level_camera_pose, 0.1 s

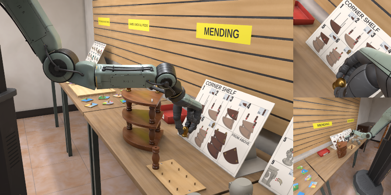R 147 435 1025, -1 100 0, 80 0 60, 19, tips 19 37 148, 31 75 149, 8 75 149, -14 52 68. Base. Camera 576, 0 29 96, 100 0 0
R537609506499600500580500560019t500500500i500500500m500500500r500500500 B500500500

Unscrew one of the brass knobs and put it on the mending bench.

R537620506500600500580500560004t502519494i498491497m500492497r500499500
